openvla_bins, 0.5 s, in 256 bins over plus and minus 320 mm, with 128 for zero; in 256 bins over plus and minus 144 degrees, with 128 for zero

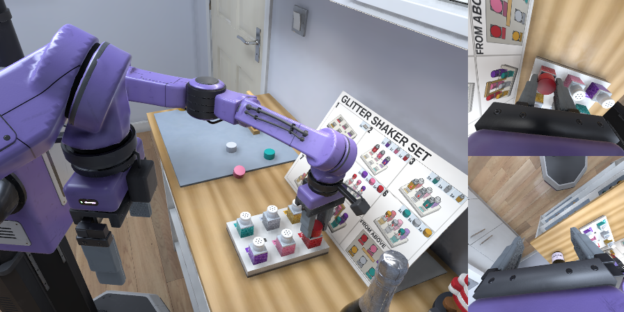R -133 102 420, 0 81 59, 9 -59 81, 94. L 181 160 764, -1 80 59, -89 27 -38, 34. Base. Camera 654, 1 -81 -59

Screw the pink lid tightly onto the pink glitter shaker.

128 128 128 128 128 128 255 128 127 128 128 128 128 125 128 128 128
